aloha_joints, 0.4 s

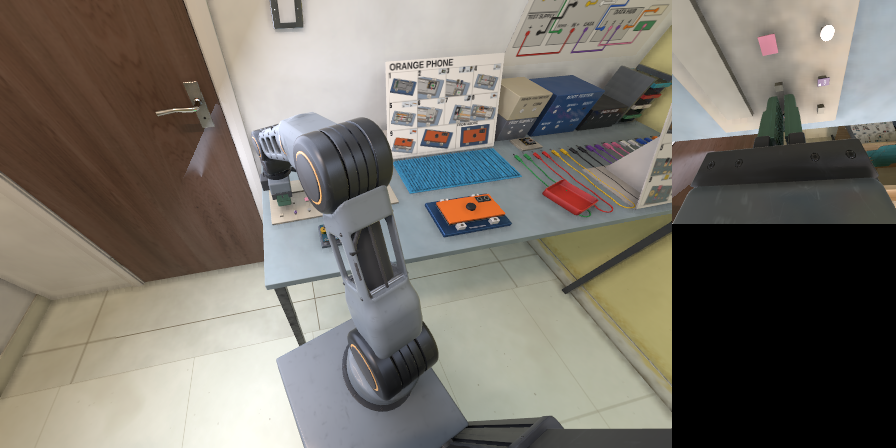R joints -3 26 94 0 60 107, 537 28 29, 0 0 -100, -97 24 0, 6. Torso joints 372. Base. Head -27 51. Camera 8 131 545, 56 -29 -77, -46 -89 0
[-0.059, 0.448, 1.644, -0.002, 1.051, 1.872, 0.07, 0.372, 0.000, 0.000, 0.000, -0.478, 0.882]

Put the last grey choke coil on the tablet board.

[-0.035, 0.368, 1.724, -0.002, 1.049, 1.853, 0.02, 0.372, 0.000, 0.000, 0.000, -0.476, 0.880]
